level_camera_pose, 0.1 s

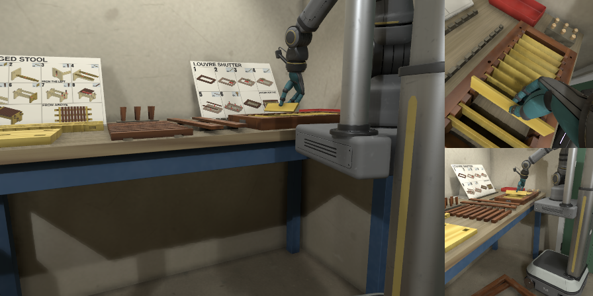R 205 24 993, -59 80 9, 79 54 30, 1, tips 13 32 104, 18 46 105, 4 46 105. Base. Camera 893, 0 17 99, 100 2 0
R551506498441580509579554530001t500500500i500500500m500500500 B500500500

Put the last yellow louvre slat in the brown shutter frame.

R551506498441580510579554531000t500510497i500494498m500497498
